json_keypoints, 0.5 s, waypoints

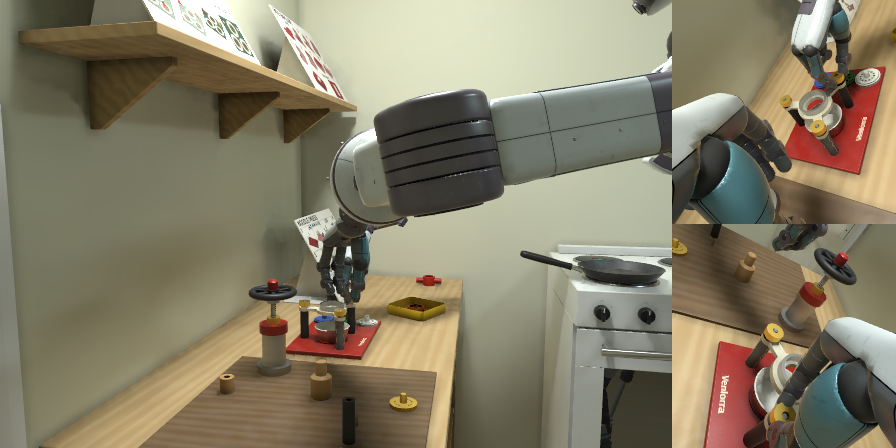R 754 -198 112, 1 0 -100, 29 96 0, 4, tips 23 42 152, 24 76 154, 9 55 78. L 676 48 190, 0 0 -100, -80 60 0, 49, tips 21 -23 153, 30 -93 155, 6 -93 154. Base. Camera 282 1089 457, 37 -92 -12, -93 -37 -1
{"right": {"points": [753.2, -197.8, 231.5, 750.5, -209.5, 111.5, 757.4, -186.7, 111.5], "thumb": [22.6, 41.8, 152.1], "index": [23.7, 76.4, 153.7], "middle": [8.9, 55.5, 78.5]}, "left": {"points": [676.7, 48.7, 309.6, 648.9, 69.2, 189.6, 704.1, 27.5, 189.6], "thumb": [21.4, -23.1, 153.2], "index": [30.1, -92.6, 154.5], "middle": [6.0, -92.8, 154.2]}, "base": [0.0, 0.0, 0.000]}

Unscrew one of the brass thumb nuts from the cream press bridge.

{"right": {"points": [755.2, -197.9, 231.2, 760.8, -205.7, 111.1, 749.5, -189.2, 111.2], "thumb": [22.9, 52.4, 148.9], "index": [25.3, 66.3, 150.7], "middle": [9.0, 55.3, 78.4]}, "left": {"points": [676.9, 48.7, 309.0, 648.9, 69.1, 189.0, 704.3, 27.3, 189.0], "thumb": [21.5, -23.5, 153.2], "index": [30.0, -91.9, 154.5], "middle": [6.0, -92.0, 154.1]}, "base": [0.2, 0.1, 0.000]}
